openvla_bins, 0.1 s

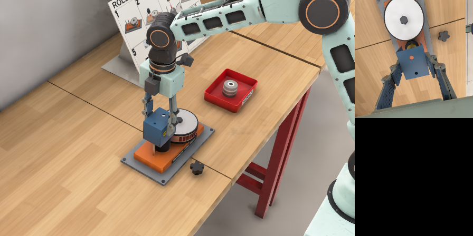R -47 10 1302, -6 74 67, 83 41 -38, 57. Base. Camera 1890, 7 -74 -67

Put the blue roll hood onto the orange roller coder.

128 132 132 128 128 128 87 128 128 128
